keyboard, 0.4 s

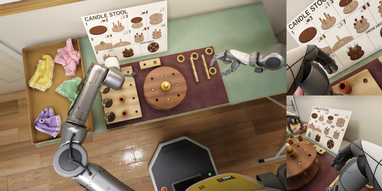R 366 885 290, -46 82 -35, -61 0 80, 48, tips 13 19 134, 25 83 136, 6 83 135, -11 44 71. L -132 947 306, 0 100 -1, 30 -1 -95, 55, tips 13 -15 134, 26 -87 135, 7 -86 135, -11 -43 71. Base. Camera 1087, 0 98 18, 100 0 0

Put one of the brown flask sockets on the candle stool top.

L> a12 f47 w6
